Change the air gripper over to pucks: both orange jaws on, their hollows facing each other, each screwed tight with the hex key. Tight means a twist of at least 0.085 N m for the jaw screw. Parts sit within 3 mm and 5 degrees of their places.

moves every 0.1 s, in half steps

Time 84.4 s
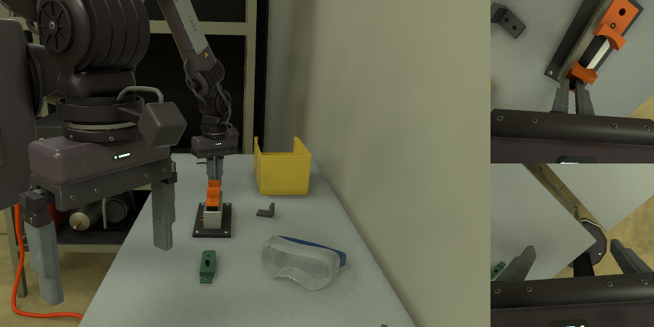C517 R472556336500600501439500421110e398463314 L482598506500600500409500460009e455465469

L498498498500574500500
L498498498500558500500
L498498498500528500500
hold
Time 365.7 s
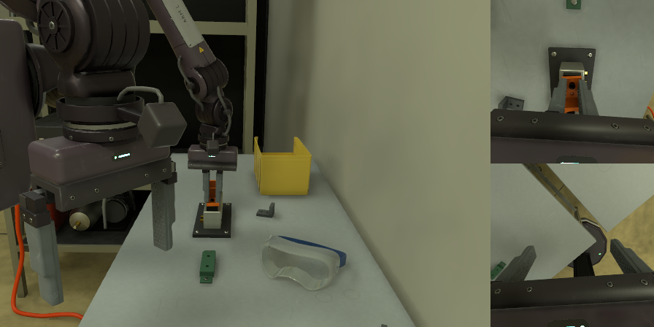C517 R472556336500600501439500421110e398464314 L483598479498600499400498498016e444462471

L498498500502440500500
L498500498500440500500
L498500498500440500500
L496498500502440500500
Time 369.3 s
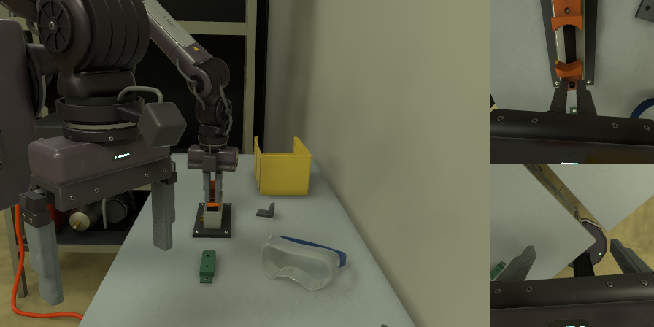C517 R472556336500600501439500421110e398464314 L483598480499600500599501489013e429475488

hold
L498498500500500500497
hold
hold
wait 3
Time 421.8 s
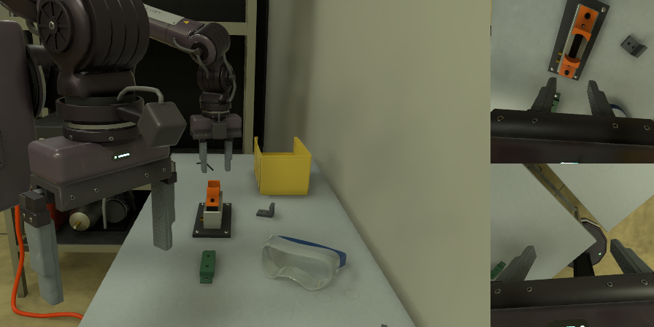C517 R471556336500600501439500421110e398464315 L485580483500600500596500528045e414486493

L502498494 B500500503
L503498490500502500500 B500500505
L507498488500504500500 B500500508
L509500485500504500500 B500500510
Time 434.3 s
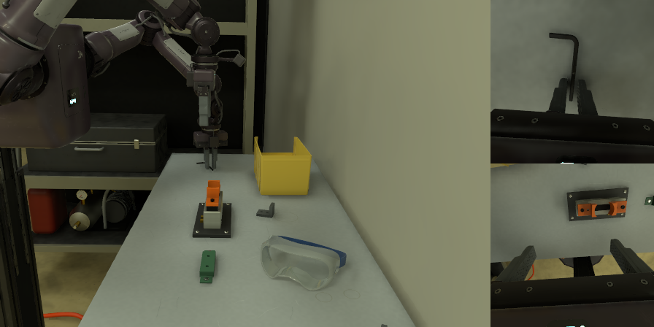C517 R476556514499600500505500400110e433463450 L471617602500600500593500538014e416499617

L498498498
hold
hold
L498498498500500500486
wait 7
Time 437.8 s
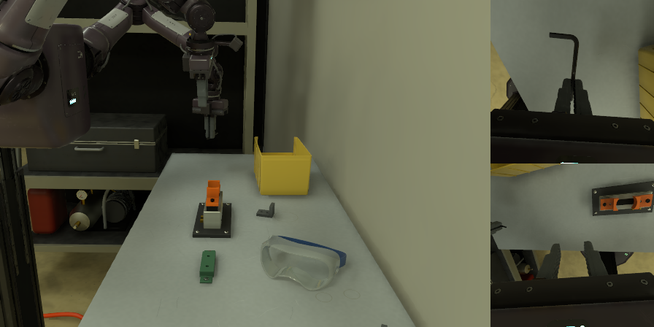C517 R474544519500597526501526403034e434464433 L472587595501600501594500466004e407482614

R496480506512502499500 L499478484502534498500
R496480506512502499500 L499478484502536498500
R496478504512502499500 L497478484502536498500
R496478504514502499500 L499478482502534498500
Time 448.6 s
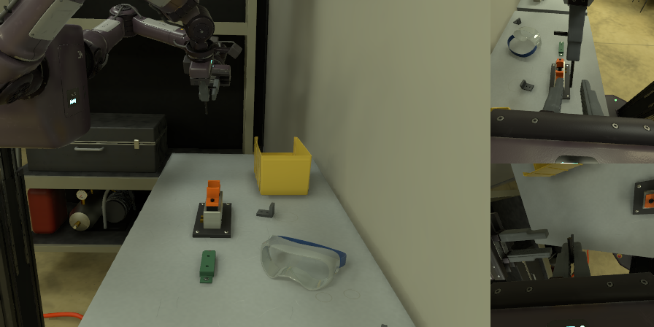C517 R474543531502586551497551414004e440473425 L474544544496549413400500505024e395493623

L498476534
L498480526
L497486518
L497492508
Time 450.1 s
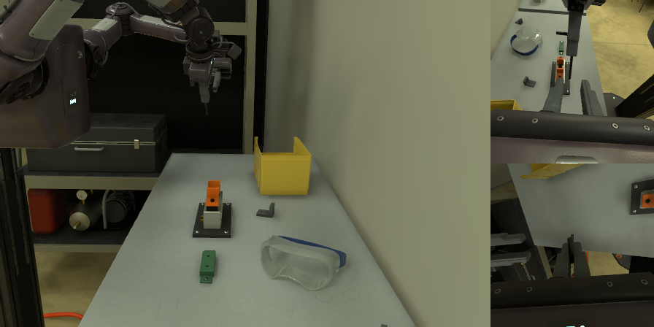C517 R474544530503587550495550413004e440472425 L474540550496550413400500505024e392492623

R506524474486518505500
R508532467484522507500
R508536467482524507500
R508534469482524505500
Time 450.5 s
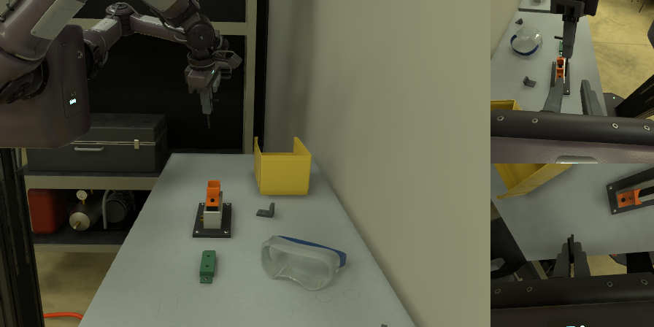C517 R476551524505592538479539410004e441472428 L474540551496550413400500505024e392492623

R508532467482524505500
R508532465482524507500
R506532466482522507500 L496498498
R506532468482522505500
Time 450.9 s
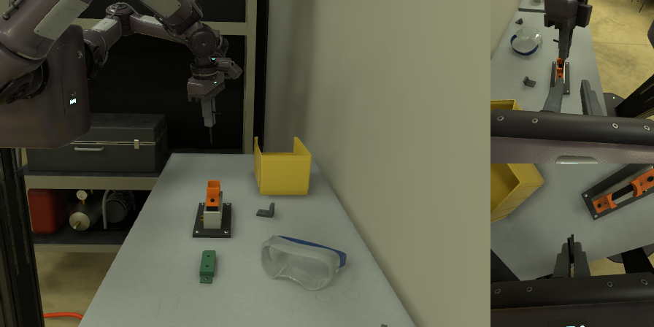C517 R479560517506597523459523412004e442472433 L474540551496550413400500505024e392492623

R506532468482524505500
R506532466482524505500
R508532465482522507500
R508532467482522507500
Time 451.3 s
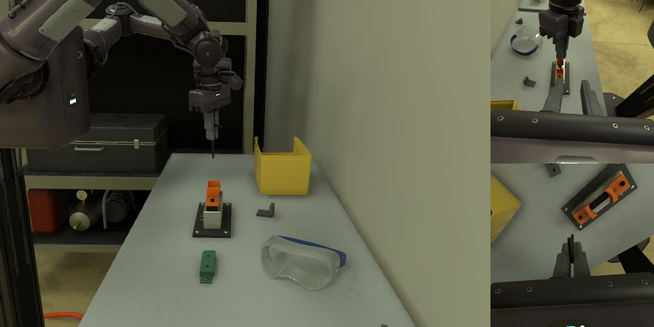C517 R481567510503600508443509418004e443473439 L474540551496550413400500505024e392492623

R504538474486520505500
R501544480492516504500
R501540484494510504500
R501532488496508502500
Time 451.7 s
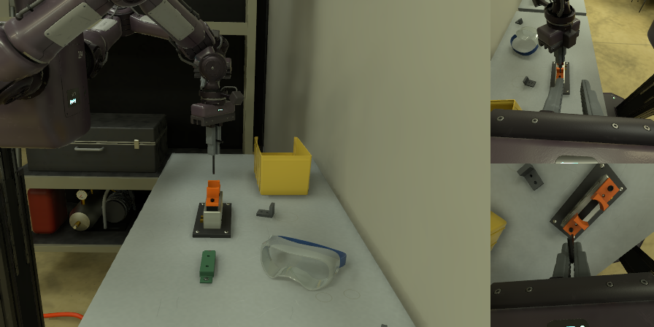C517 R482576506500600501434501425004e447477443 L474540551496550413400500505024e392492623

R500518494
R498504496
hold
hold
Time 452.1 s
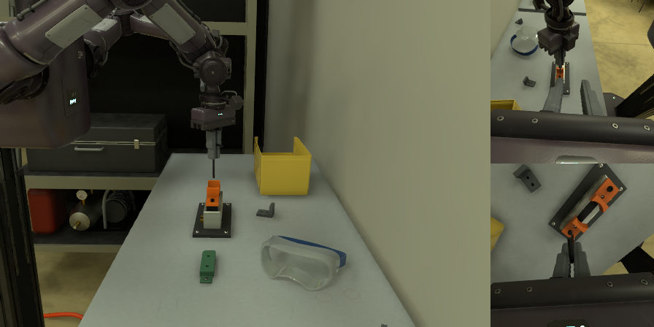C517 R482578505500600501433501426004e447479443 L474540551496550413400500505024e392492623

hold
R500504502
R502510506
R502514506
R502512504500500500500
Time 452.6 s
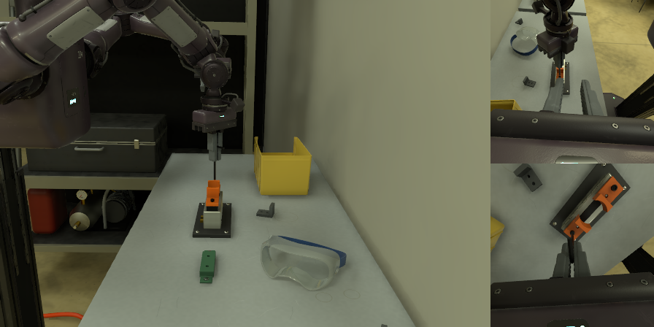C517 R483580507500600501433501425004e448480444 L474540551496549413400500505024e392492623

R500506500
hold
hold
hold
hold
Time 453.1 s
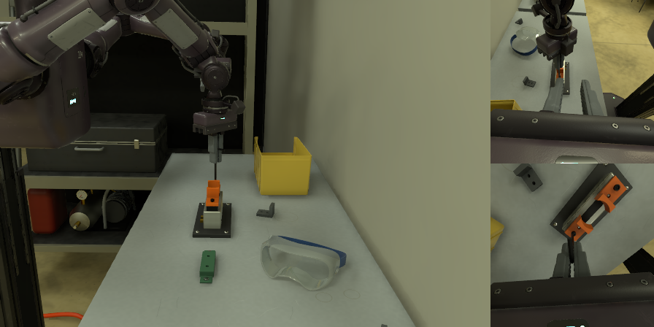C517 R483581507500600501433501425004e449481445 L474540551496550413400500505024e392492623

R496500496
R494500496
hold
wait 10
R498496498
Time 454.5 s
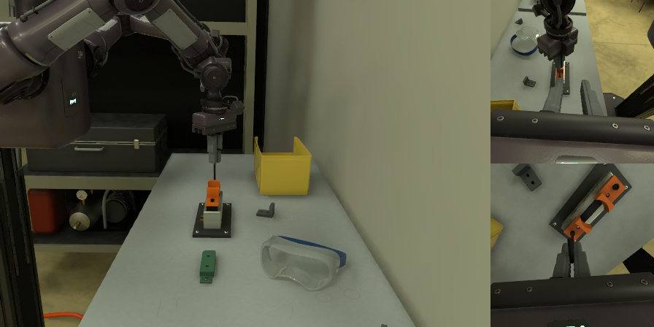C517 R482581507500600501433501425004e449481445 L474540551496550413400500505024e392492623

hold
hold
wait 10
R498500498
R498502498
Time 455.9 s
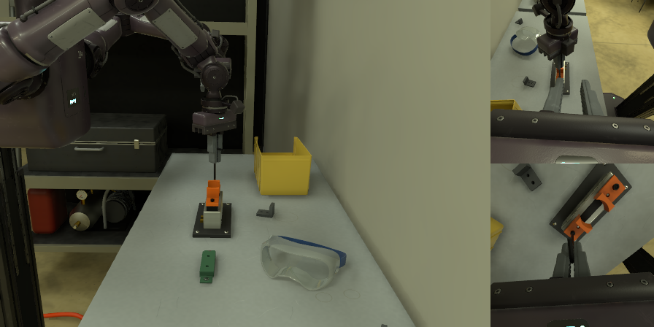C517 R483581507500600501433501425004e449480445 L474540551496550413400500505024e392492623

hold
R498502498
R498502498
R498502496
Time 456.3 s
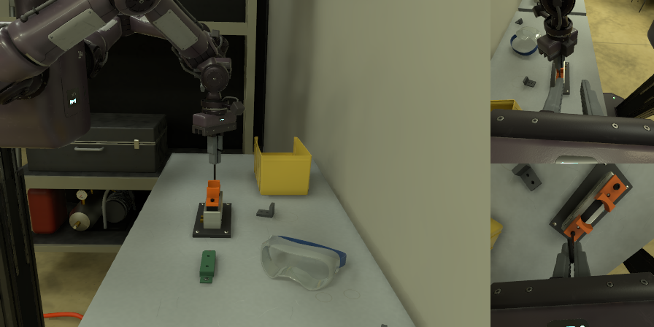C517 R483582507500600501433501425004e449481445 L474540551496550413400500505024e392492623

R498502496
R498502498
R498502498
R498502498
R498504498
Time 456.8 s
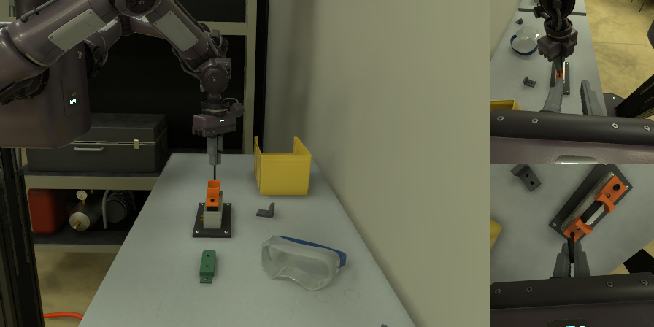C517 R483582507500600501433501426004e449481445 L474540551496550413400500505024e392492623

hold
R498500500
R498500500
hold
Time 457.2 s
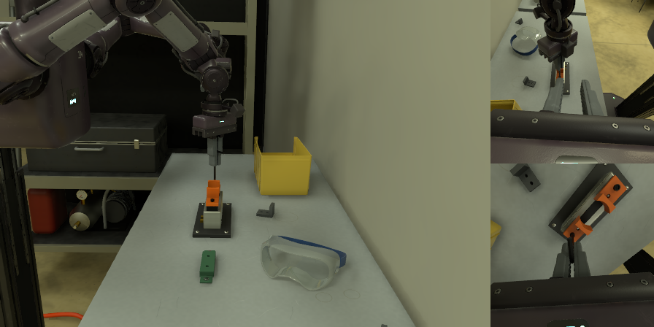C517 R483583507500600500433500426004e449481445 L474540551496550413400500505024e392492623

hold
R498500498
hold
R498502500
hold
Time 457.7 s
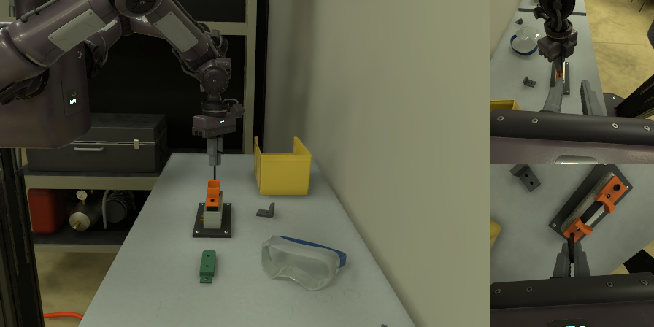C517 R483583507500600500433500425004e449481445 L474540551496550413400500505024e392492623

hold
R498500498
hold
R498498498500500500500
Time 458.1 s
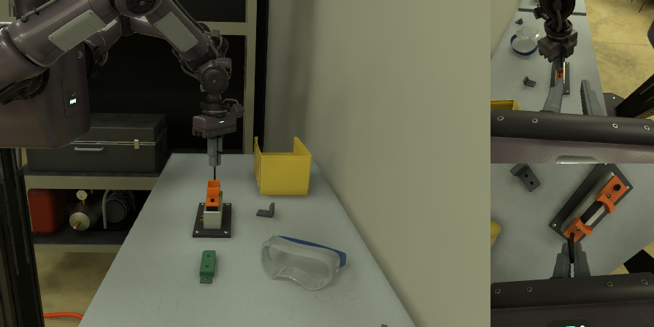C517 R483583507500600500433500425004e449481445 L474540551496549413400500505024e392492623

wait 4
R498500498
R498502498
R498504498
hold
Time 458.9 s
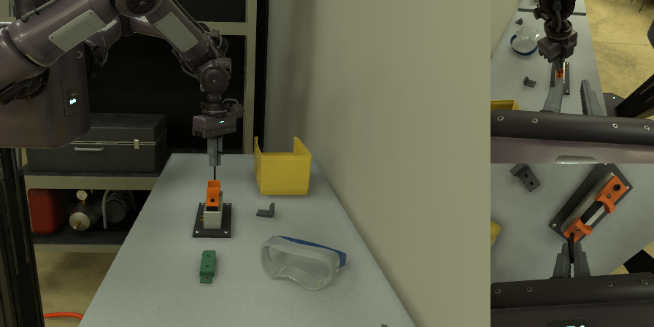C517 R483583507500600500433500425004e449482446 L474540551496550413400500505024e392492623

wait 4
R496502500
R498502498
hold
hold
hold
R498504498
hold
R500502496
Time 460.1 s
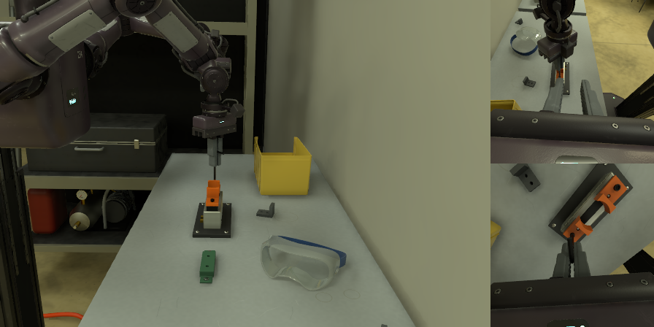C517 R483583507500600500433500425004e449482446 L474540551496550413400500505024e392492623

hold
hold
R498504498
hold
R498502498
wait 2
R500502500
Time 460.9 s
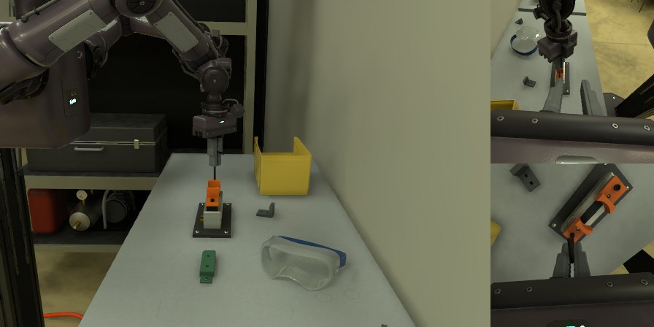C517 R483583507500600500433500425004e449482446 L474540551496550413400500505024e392492623

hold
R498502498
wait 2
R498504498
hold
R498502496
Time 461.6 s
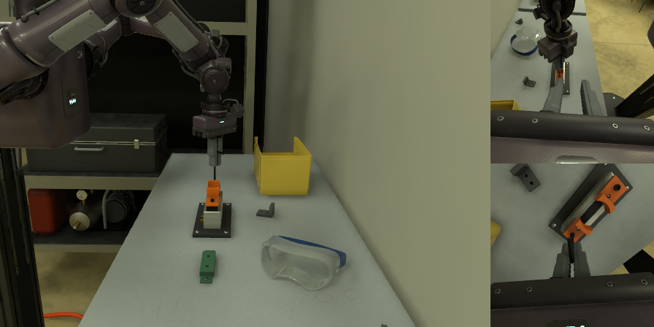C517 R483583507500600500433500425004e449482446 L474540551496550413400500505024e392492623

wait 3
R498504498
hold
R498502498
hold
hold
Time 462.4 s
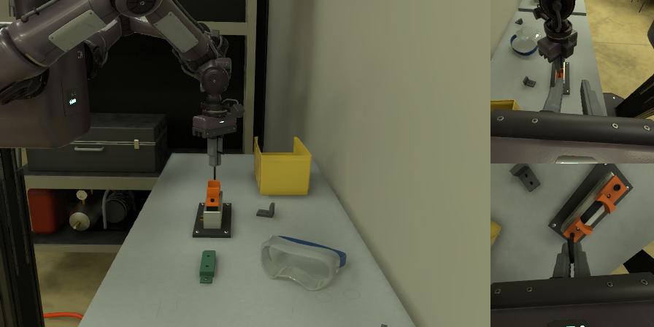C517 R483583507500600500433500425004e449482446 L474540551496550413400500505024e392492623

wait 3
R498498498
R498496498500500498500
R498494498498500498500
R496492498498500496500
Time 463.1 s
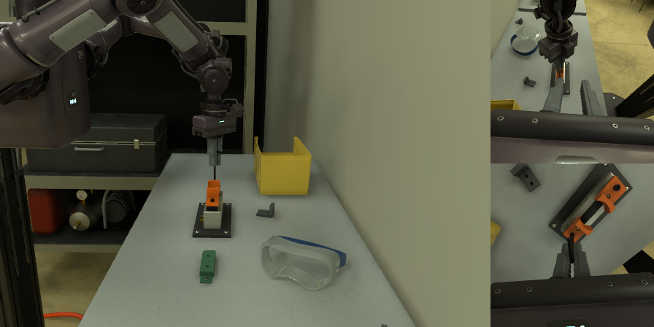C517 R483583507501600499433500425004e449481446 L474540551496550413400500505024e392492623

hold
R498494498
hold
hold
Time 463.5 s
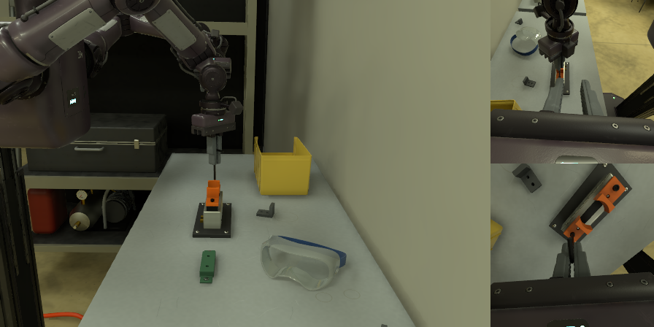C517 R482582507502600499433501425004e449481446 L474540551496550413400500505024e392492623

hold
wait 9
R496498498
hold
hold
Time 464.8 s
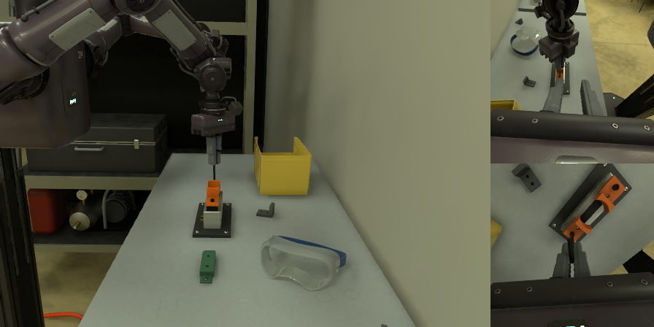C517 R482582507502600499433500425004e449481446 L474540551496550413400500505024e392492623

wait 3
R498500498
R498502498
R498504498
R498504498
R498504498
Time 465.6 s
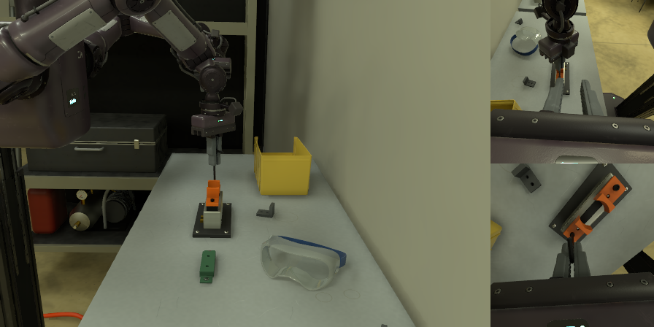C517 R482583507502600499433500425004e449481446 L474540551496550413400500505024e392492623

R498504498
hold
hold
R498498498
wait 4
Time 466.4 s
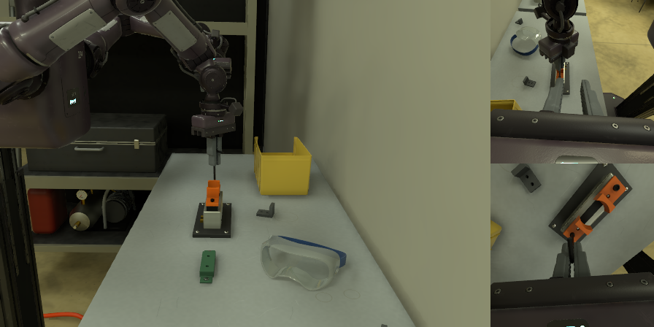C517 R482583507502600499434500425004e449481446 L474540551496550413400500505024e392492623

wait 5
R498500498
R498502498
R498504498
hold
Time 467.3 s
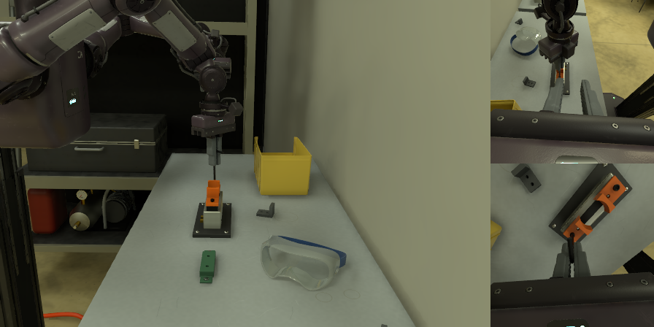C517 R482583507502600499433500425004e449481446 L474540551496550413400500505024e392492623

R498504498500504500500
R498504498500510500500
R498504498500514500500
R498498498500498500500
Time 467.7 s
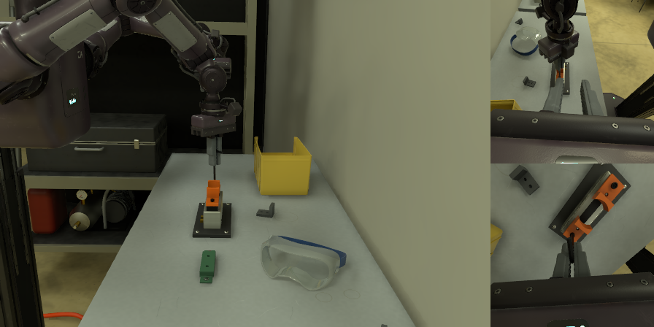C517 R482583507502600498429500429004e449481447 L474540551496549413400500505024e392492623

hold
hold
hold
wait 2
R498502498
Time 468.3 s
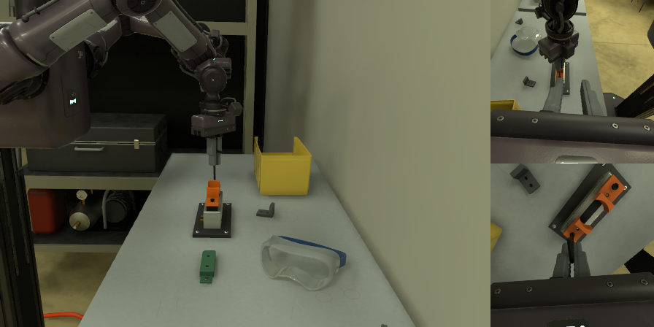C517 R482583507502600498432500427004e449481447 L474540551496550413400500505024e392492623

R498504498
R498506498
hold
hold
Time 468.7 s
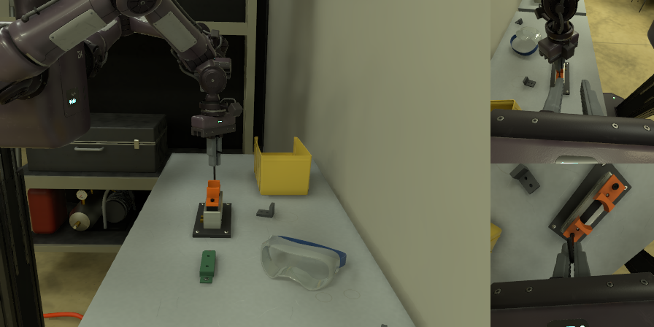C517 R482583507502600498432500427004e449481447 L474540551496549413400500505024e392492623

hold
hold
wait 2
R498502496
hold
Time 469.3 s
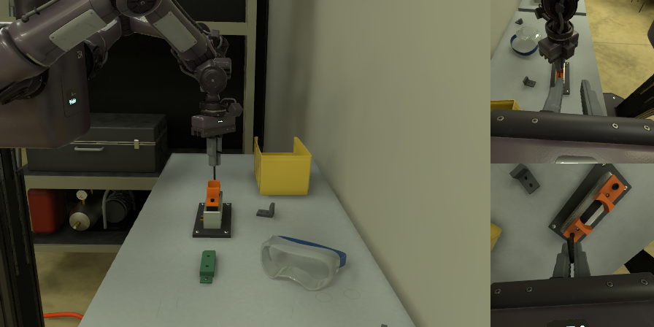C517 R482583507502600498432500427004e449481447 L474540551496550413400500505024e392492623

R498504498
hold
R498506498
R498506496
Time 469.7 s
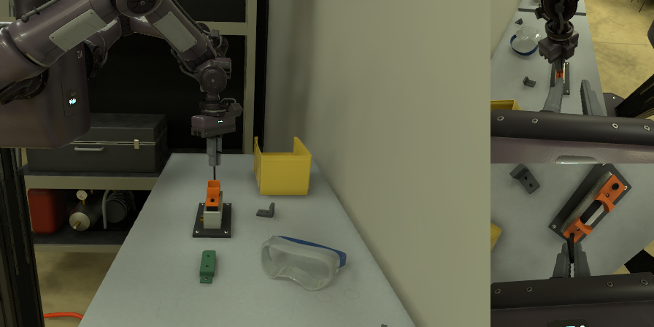C517 R482583507502600498432500427004e449481447 L474540551496550413400500505024e392492623

R498508496500502500500
R498508496500514500500
R498508496500528500500
R498506496500536500500
